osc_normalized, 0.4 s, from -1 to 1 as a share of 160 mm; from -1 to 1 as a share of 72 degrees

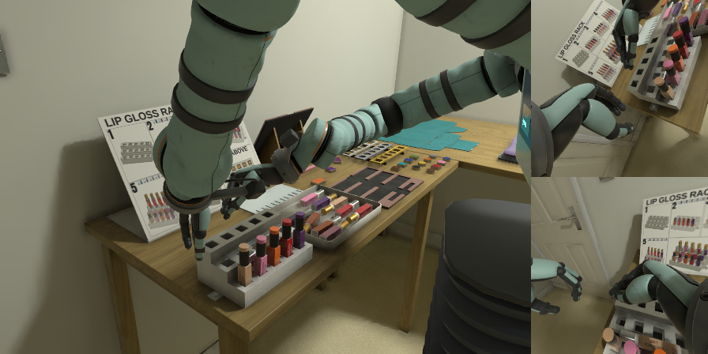R 531 115 158, 18 78 -60, 95 -29 -8, 0, tips 10 40 104, 18 40 105, 3 44 107. L 531 217 143, 0 0 -100, -71 71 0, 25, tips 13 -21 104, 17 -58 105, 3 -58 105. Base. Camera 224 652 466, 37 -85 -37, -92 -40 0

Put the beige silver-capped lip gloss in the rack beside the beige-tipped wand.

[-0.015, -0.196, -0.005, -0.110, 0.020, 0.021, 0.86, -0.001, -0.073, 0.011, 0.005, 0.070, 0.006, -0.003, 0.056, 0.004, -0.019, -0.084, 0.010, -0.017, 0.010, 0.074, 0.57, 0.002, -0.045, -0.006, 0.000, 0.018, 0.000, 0.000, 0.014, 0.000, 0.000, 0.000, 0.000]
